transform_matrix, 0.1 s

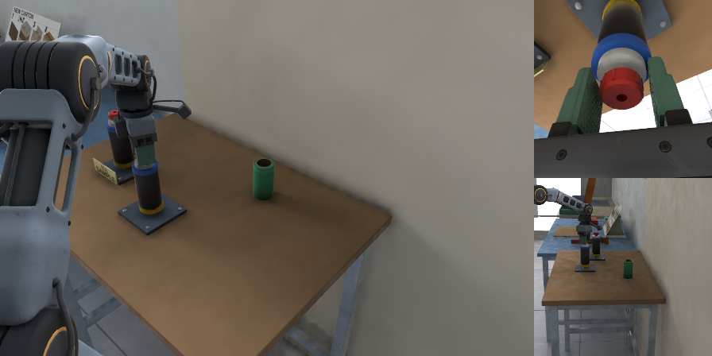R 550 298 173, 0 0 -100, -56 -83 0, 43. Base. Camera -12 -326 662, 72 39 -57, 49 -87 3
matrix: 0.831 -0.556 0.002 0.550 -0.556 -0.831 0.000 0.298 0.002 -0.001 -1.000 0.173; gripper: 0.043
base: 0.000 0.000 0.000

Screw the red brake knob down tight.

matrix: 0.998 -0.057 0.002 0.550 -0.057 -0.998 0.000 0.298 0.002 0.000 -1.000 0.173
